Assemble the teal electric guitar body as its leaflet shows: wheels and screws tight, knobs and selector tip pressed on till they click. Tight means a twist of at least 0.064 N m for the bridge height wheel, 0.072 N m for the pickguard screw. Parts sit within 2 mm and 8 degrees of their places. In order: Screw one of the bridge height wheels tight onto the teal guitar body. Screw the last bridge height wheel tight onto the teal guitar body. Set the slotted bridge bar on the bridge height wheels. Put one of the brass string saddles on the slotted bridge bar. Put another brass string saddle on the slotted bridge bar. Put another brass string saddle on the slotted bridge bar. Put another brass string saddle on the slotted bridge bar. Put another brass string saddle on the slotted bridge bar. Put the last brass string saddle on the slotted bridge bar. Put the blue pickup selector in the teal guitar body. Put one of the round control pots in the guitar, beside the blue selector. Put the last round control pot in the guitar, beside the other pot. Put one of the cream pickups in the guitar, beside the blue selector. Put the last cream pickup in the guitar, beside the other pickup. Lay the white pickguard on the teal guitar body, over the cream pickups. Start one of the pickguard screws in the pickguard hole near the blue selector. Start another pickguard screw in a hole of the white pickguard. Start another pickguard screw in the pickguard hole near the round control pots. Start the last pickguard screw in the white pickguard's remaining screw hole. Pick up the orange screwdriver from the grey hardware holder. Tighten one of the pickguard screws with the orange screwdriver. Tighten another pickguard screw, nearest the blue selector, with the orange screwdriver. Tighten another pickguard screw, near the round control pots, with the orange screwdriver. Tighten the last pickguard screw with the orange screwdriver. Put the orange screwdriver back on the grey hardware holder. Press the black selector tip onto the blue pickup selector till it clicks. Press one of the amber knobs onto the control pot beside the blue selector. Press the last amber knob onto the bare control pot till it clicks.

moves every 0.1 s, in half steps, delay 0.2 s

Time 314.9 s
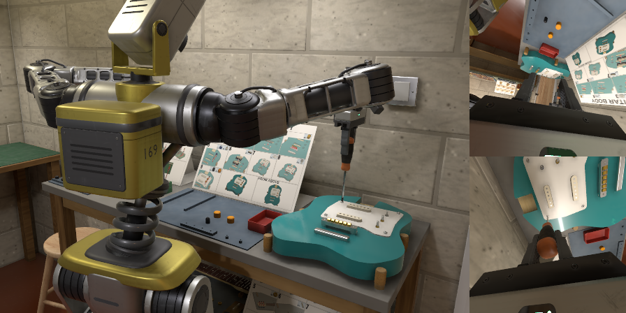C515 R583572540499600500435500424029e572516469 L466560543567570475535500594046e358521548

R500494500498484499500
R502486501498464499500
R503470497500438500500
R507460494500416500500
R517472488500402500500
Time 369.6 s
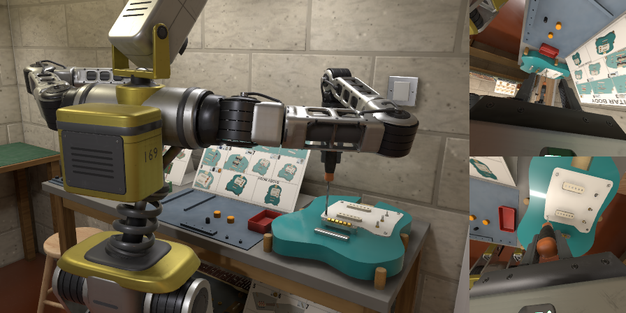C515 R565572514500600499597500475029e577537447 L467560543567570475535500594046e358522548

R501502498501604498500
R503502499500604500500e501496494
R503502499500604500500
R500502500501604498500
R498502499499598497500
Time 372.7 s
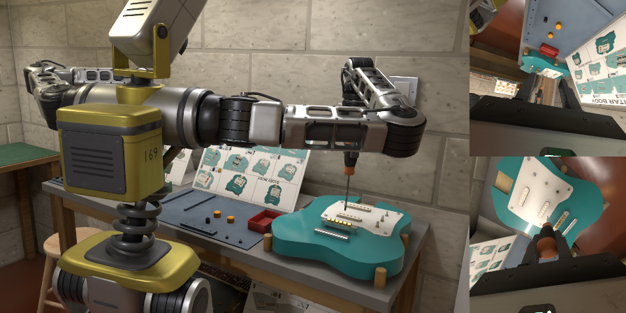C515 R578565504499600500528500404029e577535436 L467560543567570475535500594046e358522548

R563512454500426500500
R539528472500450500500
R519524487499474497500
hold
R500500500500498500500
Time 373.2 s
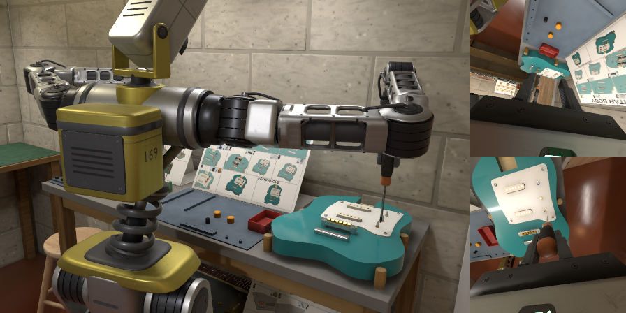C515 R596568491499600500586501448029e574532425 L467560543567570475535500594046e358522548

hold
hold
hold
hold
R501502489
R501506478
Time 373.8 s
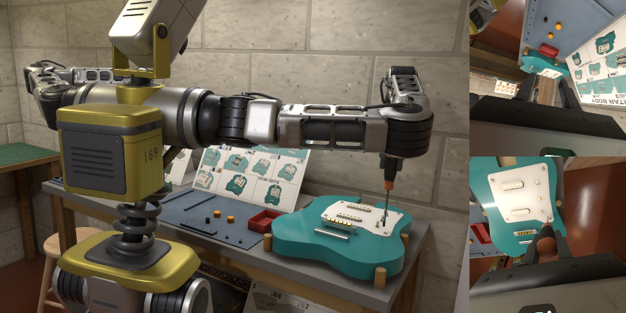C515 R597569490500600500588500452029e574532424 L467560543567570475535500594046e358522548

R501508478
R501510489
R500512496
R500510500500504500500
R500506500500524500500
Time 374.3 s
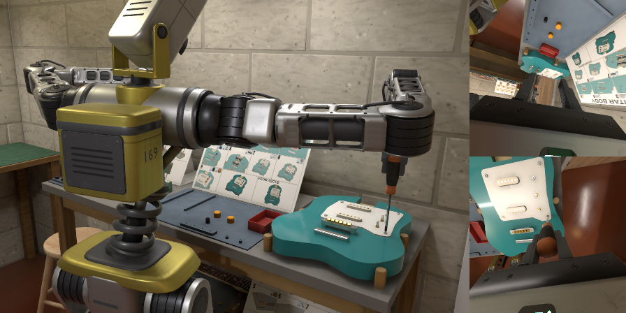C515 R597571487500600500588500452029e572530421 L467560543567570475535500594046e358522548

R500506500500546500500
R502504501500556500500
R501504498500556500500
R500504500500536500500
hold
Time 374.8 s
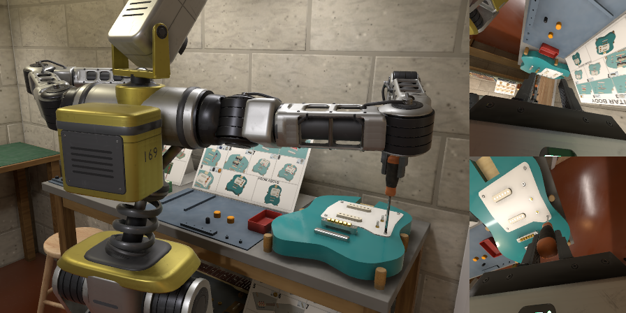C515 R597572487500600500567500426029e572530420 L466560543567570475535500594046e358522548

R502504501
hold
R500504500500506500500
R500504500500524500500
R501504498500542500500
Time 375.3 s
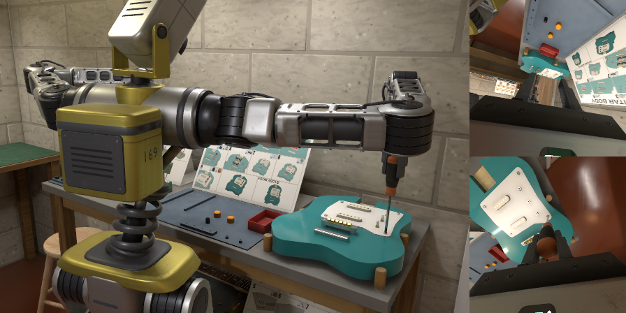C515 R597572486500600500559500419029e572530420 L466560543567570475535500594046e358522548

R503504499502532501500
R502504501500514500500
hold
R502504501500502500500
hold
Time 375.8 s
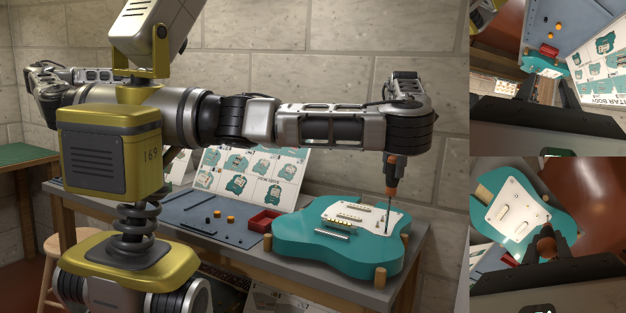C515 R597572486500600500541500409029e572530420 L466560543567570475535500594046e358522548

hold
R500504500500526500500
R500504500500544500500
R501504498500534500500
hold
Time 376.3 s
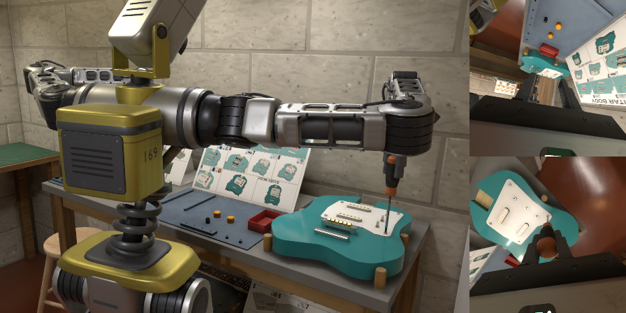C515 R597572486500600500531500405029e572530420 L466560543567570475535500594046e358522548

hold
R502496501500490500500
R502486501500476500500
R500466500500468500500
R495454502500468500500
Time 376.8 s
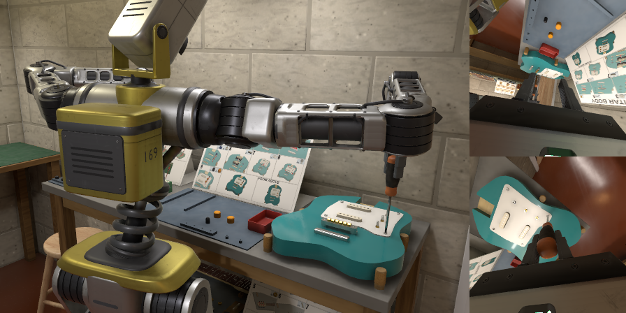C515 R597572486500600500527500404029e572530420 L467560543567570475535500594046e358522548

R481456509504470502500
R463466518507472503500
R438478531510478507500
R418486540513482510500
R408492544515482511500
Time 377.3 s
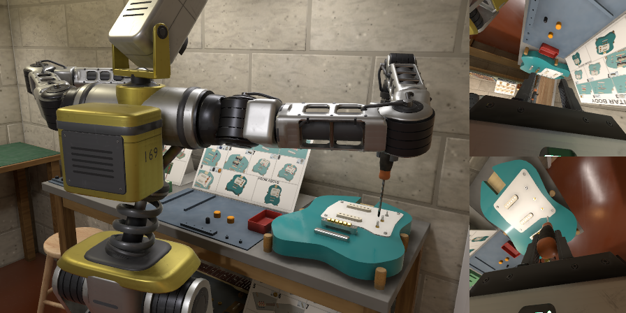C515 R591561489498600504553504415029e573530422 L467560543567570475535500594046e358522548

R405492545515482511500
R405492545514484513500
R407492545514484513500
R405492545514484513500
R406492543513482515500
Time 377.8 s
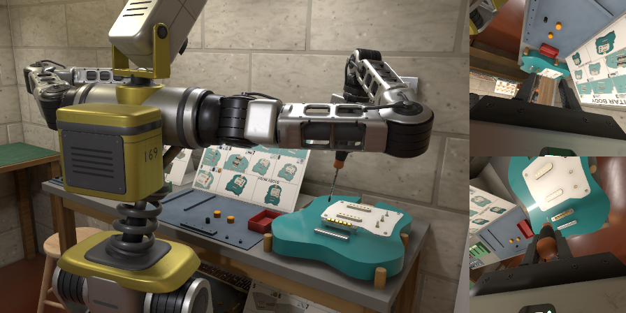C515 R566559501487598515565520427029e574531425 L467560543567570475535500594046e358522548

R406492543513482515500
R406492543513484515500e510510546
R406490543512484517500e508508550
R406490543512482517500
R404490542510482516500
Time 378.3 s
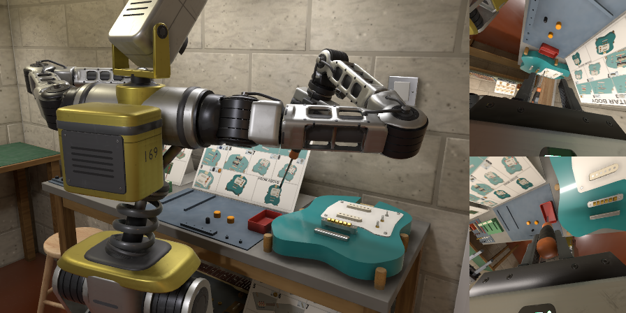C515 R540557513471593524572537441029e577535436 L467560544567570475535500594046e358522548

R405490540510484516500
R407490541510484516500
R407490541510482516500
R407490541510482518500
R407492539510484518500
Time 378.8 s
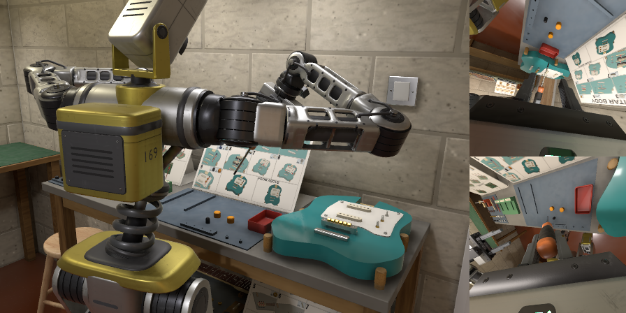C515 R514554525454585526574553458029e577539455 L467560543567570475535500594046e358522548

R410498538508484517500
R416504534506486516500
R433522527504492511500e481518542
R454538519
R467546514
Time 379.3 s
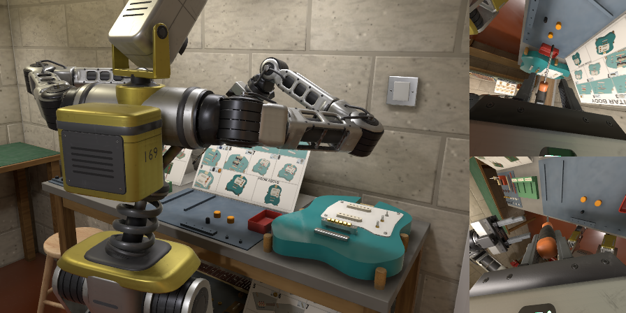C515 R490554535438575523570566473029e571544476 L467560544567570475535500594046e358522548

R473546510
R485528504
R496510500
hold
hold
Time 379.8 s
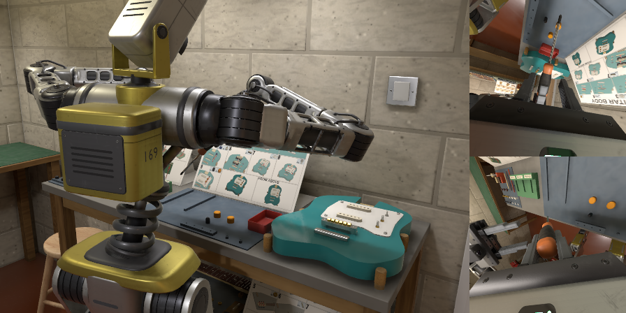C515 R482564538438575524570567473029e567549481 L467560544567570475535500594046e358522548

L516518494
L532534488
L542544484
L542546484
L534538487
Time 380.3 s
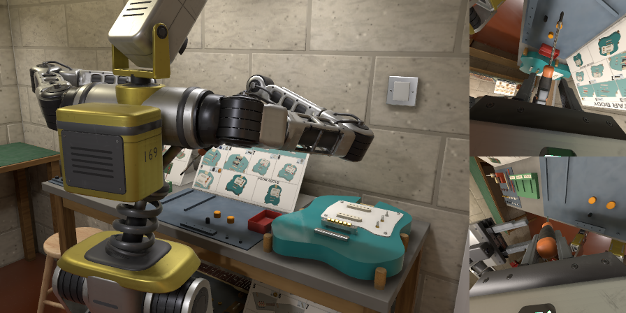C515 R483564538438575524570566473029e567549480 L471565542567570475535500594046e362522550

L524526491
L513514495
hold
hold
L500498500502500501460
